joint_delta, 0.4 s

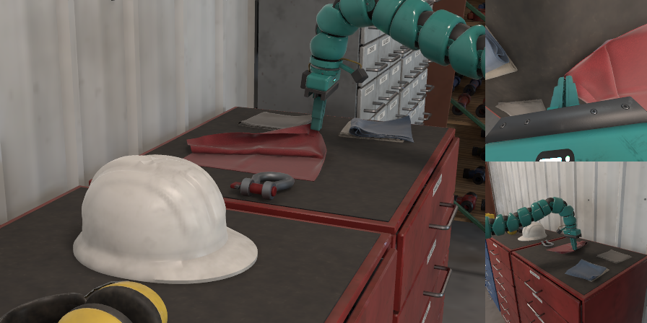R joints 104 32 -20 5 3 -35 -19, 310 -852 56, 5 -13 -99, 69 72 -6, 2. Torso joints 872. Camera 1074 579 458, -36 -89 -29, -93 38 1

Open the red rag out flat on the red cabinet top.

R545491503501491483448502
